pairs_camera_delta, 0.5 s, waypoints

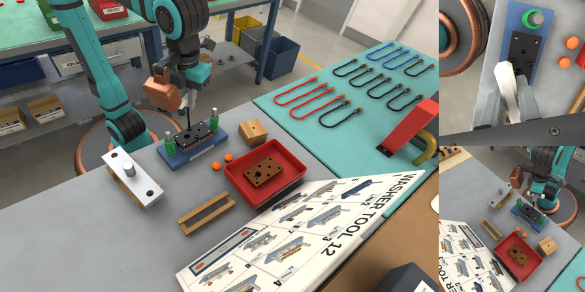R -85 -115 618, -5 63 77, 90 37 -24, 15. Camera 575, 6 -63 -77

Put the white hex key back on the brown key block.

position x=+0 y=+2 z=+2 rotation rx=-1.1 ry=+10.1 rz=+13.1 grip=-15
